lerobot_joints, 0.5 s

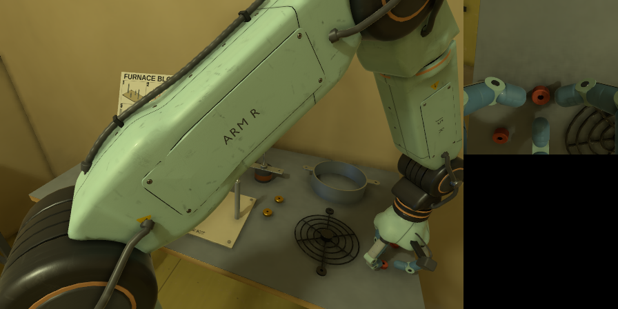R joints 43 41 99 10 35 -128, 359 -354 17, 0 1 -100, 21 98 1, 31, tips 0 -24 132, 20 12 133, -20 11 133. Torso joints 280. Base. Camera -113 -190 526, 78 34 -53, 39 -92 0
{"j1.pos": 42.8, "j2.pos": 41.3, "j3.pos": 99.1, "j4.pos": 9.8, "j5.pos": 34.8, "j6.pos": -128.4, "grip.pos": 22, "thumb_x.pos": 0.0, "thumb_y.pos": -23.9, "thumb_z.pos": 132.3, "index_x.pos": 20.1, "index_y.pos": 11.5, "index_z.pos": 132.8, "middle_x.pos": -20.2, "middle_y.pos": 11.5, "middle_z.pos": 132.8, "t1.pos": 280.0, "forward.pos": 0.0, "left.pos": 0.0, "turn_left.pos": 0.0}

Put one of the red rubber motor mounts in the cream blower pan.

{"j1.pos": 42.4, "j2.pos": 42.5, "j3.pos": 99.4, "j4.pos": 9.5, "j5.pos": 33.0, "j6.pos": -127.9, "grip.pos": 22, "thumb_x.pos": 0.0, "thumb_y.pos": -23.7, "thumb_z.pos": 132.3, "index_x.pos": 20.3, "index_y.pos": 11.7, "index_z.pos": 132.9, "middle_x.pos": -20.5, "middle_y.pos": 11.5, "middle_z.pos": 132.9, "t1.pos": 280.0, "forward.pos": -0.3, "left.pos": 0.1, "turn_left.pos": 0.0}
